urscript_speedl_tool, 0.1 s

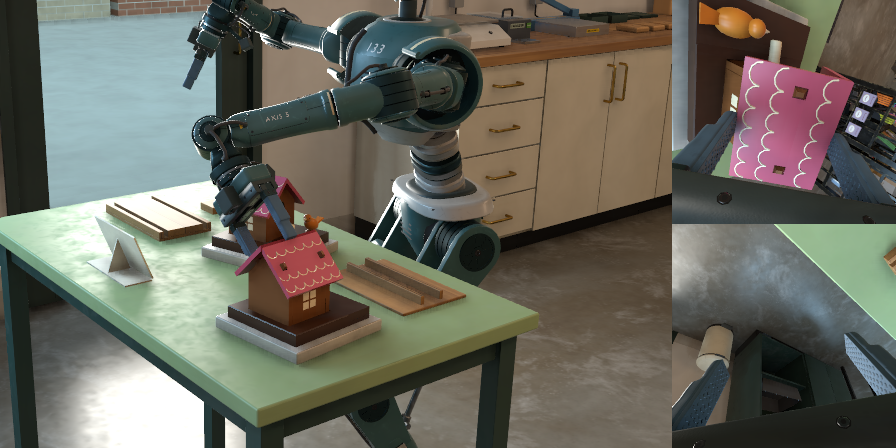R -326 437 2381, -42 91 -1, 2 0 -100, 110. L -85 544 1525, 51 71 -49, 51 -70 -50, 86. Base. Camera 678, 1 31 95, 100 -3 0

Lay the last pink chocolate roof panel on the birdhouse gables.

speedl(in_tool([0.000, 0.000, 0.000, 0.00, 0.00, 0.00]), a=5) # right
rq_move(0) # right
speedl(in_tool([0.000, 0.000, 0.000, 0.00, 0.00, 0.00]), a=5) # left
rq_move(74) # left
set_base([0.000, 0.000, 0.00])
